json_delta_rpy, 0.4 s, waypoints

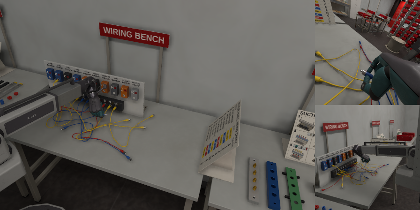R 656 -66 87, 23 -23 -95, -71 -70 0, 0, tips 18 36 104, 19 59 104, 7 32 71, -8 29 65, -17 31 57. Base. Camera -146 -984 1047, 68 44 -58, 58 -81 6

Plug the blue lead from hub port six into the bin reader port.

{"arm": {"position": {"x": 9.7, "y": -52.4, "z": 14.5}, "rotation": {"roll": -0.3, "pitch": -0.1, "yaw": 0.0}, "grip": 0.01, "thumb": {"thumb_x": 0.1, "thumb_y": 3.7, "thumb_z": -2.2}, "index": {"index_x": 1.0, "index_y": -5.6, "index_z": -3.2}, "middle": {"middle_x": -0.1, "middle_y": -0.1, "middle_z": -0.3}, "ring": {"ring_x": -0.2, "ring_y": 0.0, "ring_z": -1.2}, "little": {"little_x": 0.7, "little_y": 0.1, "little_z": 0.4}}, "base": {"forward": 0.1, "left": -0.1, "turn_left": 0.0}}
